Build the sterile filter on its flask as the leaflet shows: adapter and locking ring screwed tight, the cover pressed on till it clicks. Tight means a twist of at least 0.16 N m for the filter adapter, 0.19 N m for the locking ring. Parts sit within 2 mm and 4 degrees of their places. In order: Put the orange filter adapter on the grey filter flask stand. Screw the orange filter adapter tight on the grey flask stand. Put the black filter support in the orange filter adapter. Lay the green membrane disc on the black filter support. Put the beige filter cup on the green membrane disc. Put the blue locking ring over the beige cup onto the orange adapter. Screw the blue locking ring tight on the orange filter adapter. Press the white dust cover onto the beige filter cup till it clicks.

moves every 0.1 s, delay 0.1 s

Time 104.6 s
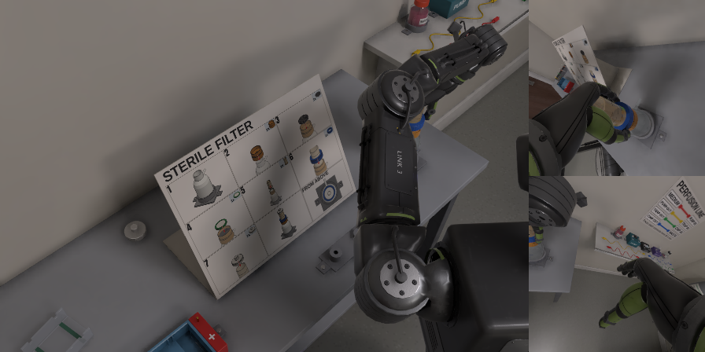C550 R662670467500600500470500595096t515488623i521606624m504606625r487607622l472604602e718662402 L587711469500600500600500508057t515491625i521419626m504419625r487424621l473422609e559655419

L499499498500550500500t500494499i500502499m500502500r500499500l500499500
L500499497500551500500t500485499i500506499m500504500r500498500e459484491
L500499498500551499500t500476497i500510498m500506499
L499499498500551499500i500512499m500506499e456494489
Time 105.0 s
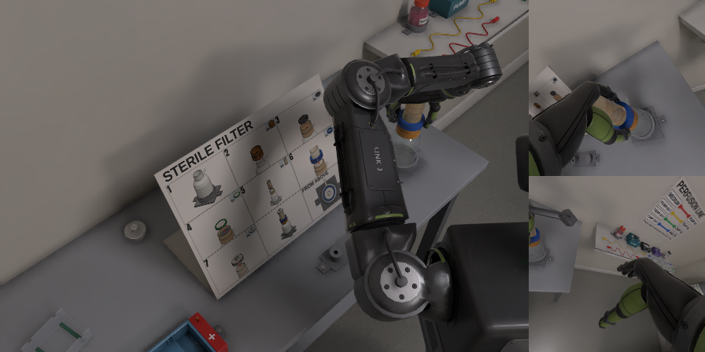C550 R662670467500600500470500595096t515488623i521606624m504606625r487607622l472604602e718662401 L587711469500600500578500437054t516489624i521420625m504420625r487425621l472423609e543648416

L499499498500551500500t500477496i499515498m501509499r500503500l500503500
L499499498500550500500
L499499498500551499500i499516498e457511487
L499499498500551499500m500510498
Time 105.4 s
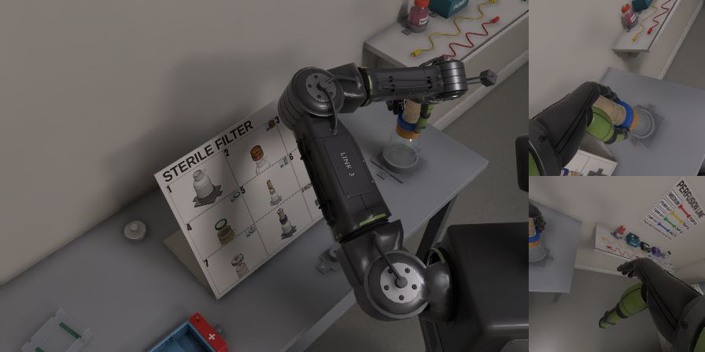C550 R662670467500600500470500595096t515488623i521606624m504606625r487607622l472604602e718662402 L587711469499600500510500401052t516487624i521420625m504420625r487427621l472425609e524648411

L499498498500546499500
L499498498500542499500
L499498498500541499500
L498498498499540499500
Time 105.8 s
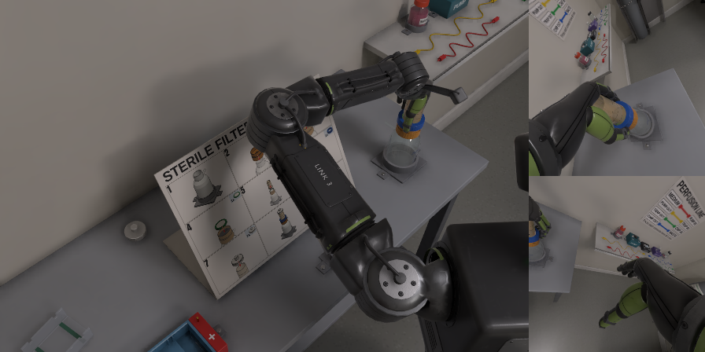C550 R662670467500600500470500595096t515488623i521606624m504606625r487607622l472604602e718662401 L587711468499600501444500417052t516487624i521419625m503420625r487427621l472425609e510655407

L498498499499539500500
L498498499500540500500
L498498499499542499500t499479497
L498498499499544500500
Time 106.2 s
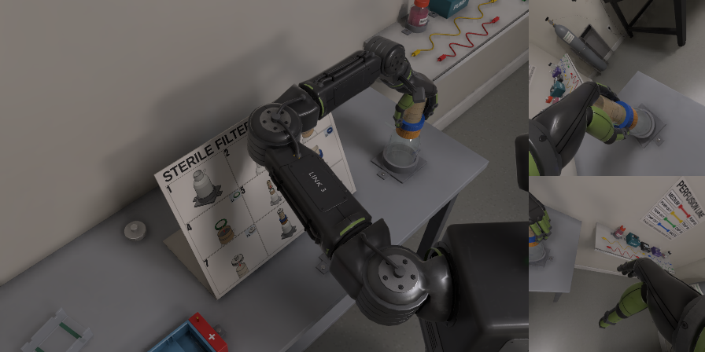C550 R662670467500600500470500595096t515488623i521606624m504606625r487607622l472604602e718662401 L587711468499600501406500465052t516487624i521419626m503420625r487427621l472425609e509665409

L498498499500548500500
L498498499500551500500e548504521
L498498500500552500500
L498498500500539500500t500489499i500508499m501505499
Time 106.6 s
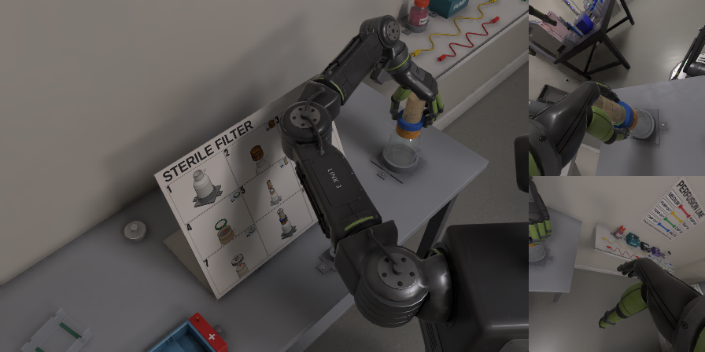C550 R662671467500600500470500595096t515488623i521606624m504606625r487607622l472604602e718662401 L587711468500600500407500537052t515487624i521420626m503420625r487427621l472425609e524671417

L498498499500518501500t500501500i499500500m500501500
L498498499500492501500t500502500i500498500m500498500r500498500l500498500
L498498499500468501500t499504500i500496500m500496500r500495500l500495500e462500489
L498499498500454500500t500510500i500490500m500490500r500483500l500487500
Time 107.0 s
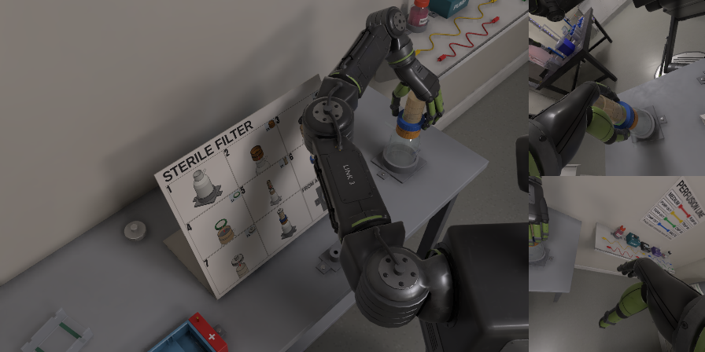C550 R662670467500600500470500595096t515488623i521606624m504606625r487607622l472604602e718662402 L587711468500600500412500548057t516490625i521417626m503418626r487426622l472424609e534671420

L499499498500449500500t500508500i500489500m500489500r500485500l500487499
L501500498499450499500i500495500m500494500r500489500e461489480
L502499498500453499500i500501500m500499500
L501499498500456499500t499500500m501502500e481473484
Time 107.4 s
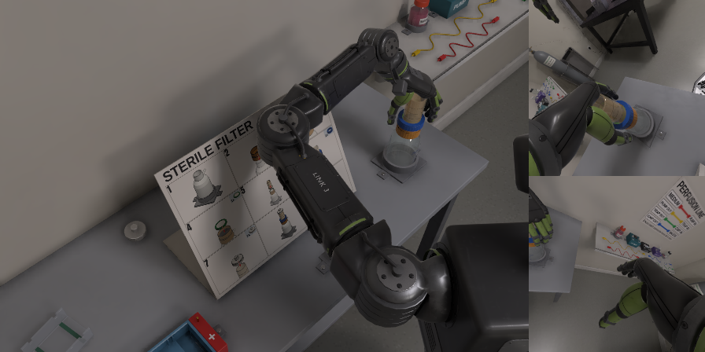C550 R662670467500600500470500595096t515488623i521606624m504606625r487607622l472604602e718662401 L587711468499600500403499476075t516498625i521408626m503408626r487410622l472410609e513669412

L501500499500459499500
L500500499500461499500t500499500
L500499499500462500500t500499500
L500499499500461500500e514472499
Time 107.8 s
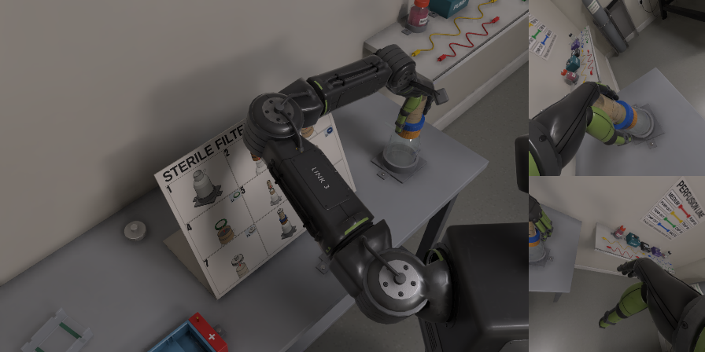C550 R662670467500600500470500595096t515488623i521606624m504606625r487607622l472604602e718662401 L587711468500600500435500424073t515497625i521409626m504409626r487409622l472410608e508657407

L500499500500460500500
L500499500500457500500
L500500500500452500500e536482511
L500500500500449500500
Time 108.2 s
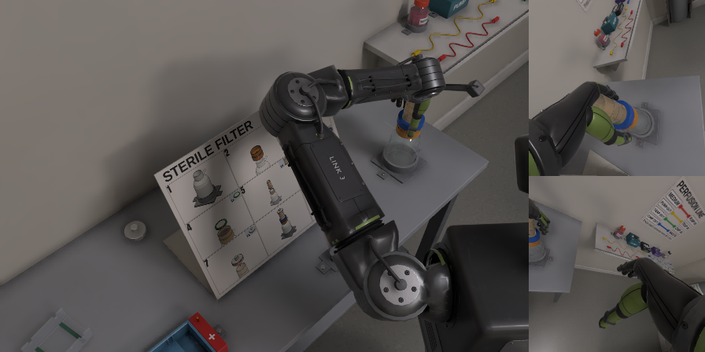C550 R662670467500600500470500595096t515488623i521606624m504606625r487607622l472604602e718662402 L587711468500600499493499400072t515497625i521409626m504409626r487409622l472410608e516647407

L500499500500448500500
L499499500500448500500e549496512
L499499499500448501500
L499499499499448500500
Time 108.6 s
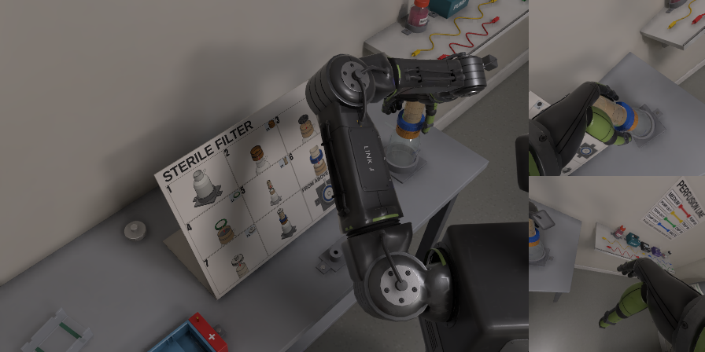C550 R662671467500600500470500595096t515488623i521606624m504606625r487607622l472604602e718662401 L587711469500600501566500425072t515497625i521409626m504409626r487409622l472410608e535642413

L500500499499449500500t500497500i500502500m500502500r500502500
L500500499499449500500t500496500i500501500m500501500
L499500498500451500500t500499500m500502500l500503501e533533511
L499500498500467500500t500496500i500503500m500505500r500505500l500508501
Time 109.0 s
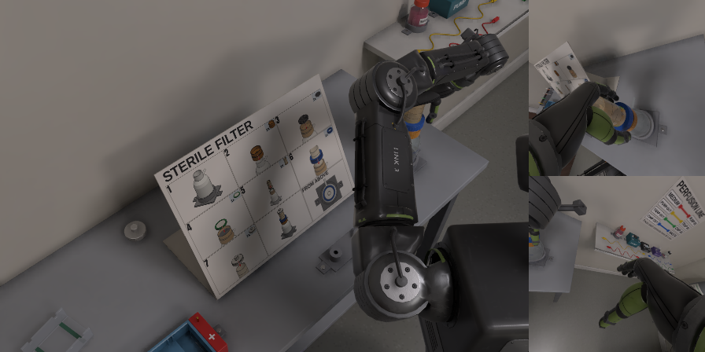C550 R662670467500600500470500595096t515488623i521606624m504606625r487607622l472604602e718662402 L587711470500600501600500493069t515494625i521411626m504410626r487411622l472410608e554649417

L498500498499487500500t500496500
L498499498500497500500t500496500i500503500m500505500r500505500
Lt500496500i500503500m500505500r500505500l500504500
Lt500496500i500504500m500505500r500505500l500504500
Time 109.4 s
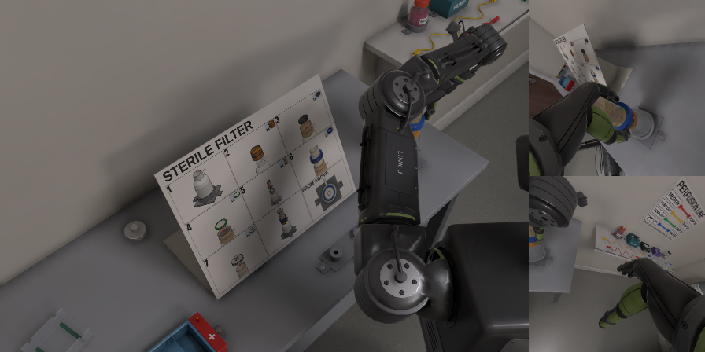C550 R662670467500600500470500595096t515488623i521606624m504606625r487607622l472604602e718662402 L587711469499600500599501515061t515491625i521414626m504416626r487416622l472418609e559655419

Lt500501500i500504500m500506500r500505500l500504500
L499499499500502499500i500504500m500501500r500505500l500504500
L499499499500518499500i500504500r500505500l500504500
L500499499500539500500i500505500r500505500l500504500
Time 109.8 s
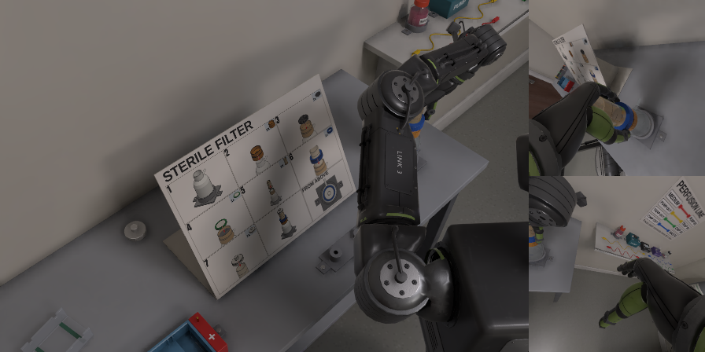C550 R662670467500600500470500595096t515488623i521606624m504606625r487607622l472604602e718662401 L587711469500600500600500510057t515491625i521419626m504419626r487423622l472424609e559655419

L500499498500549500500i500505500r500505500l500504500e466481494
L500499498500551500500t500492499i500504499m500503499r500501500l500498500
L500499498500551500500t501480498i500509498m500506498r500499500
L501499498500551500500t501469495i500516497m500509498e457494490
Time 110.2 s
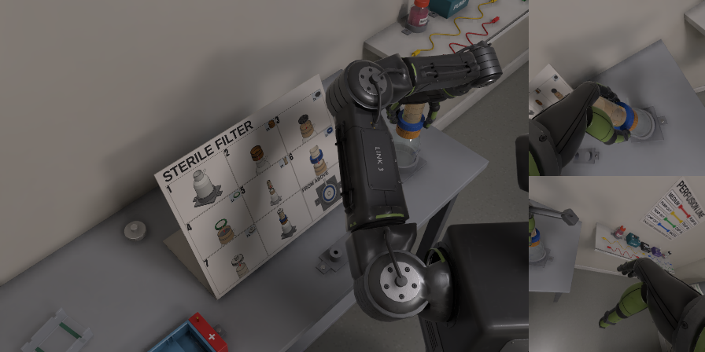C550 R662670467500600500470500595096t515488623i521606624m504606625r487607622l472604602e718662402 L587711469500600500580500440055t516490624i521421625m504420625r487427622l472426609e544648417

L500498498500551499500t501468494i500518497m500509498
L499498498500551499500t501468494i499520497m500512498r500502500l500502500e454505487
L499498498500550499500i499521496
L499498497500550500500t501469493e462513487
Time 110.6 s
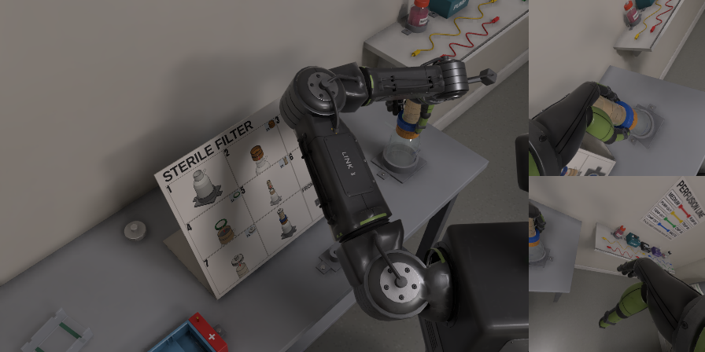C550 R662670467500600500470500595096t515488623i521606624m504606625r487607622l472604602e718662401 L587711469500600500514500401052t516488625i521420625m504420625r487427622l472425609e525648412

L499498497500547499500
L499498497500544499500
L499498498500541499500
L499498498500540499500
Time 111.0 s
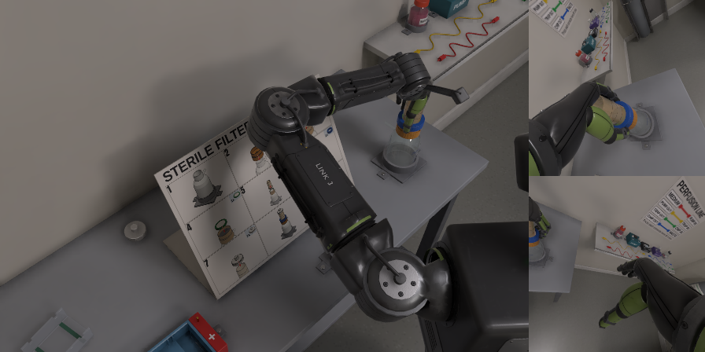C550 R662670467500600500470500595096t515488623i521606624m504606625r487607622l472604602e718662401 L587711468499600500446500416052t516487624i521420625m504420626r487428622l472426609e511655407

L499498498500539499500
L498497498499540500500i499522496m501514497r500504499
L498497499499542500500
L498497499500544500500
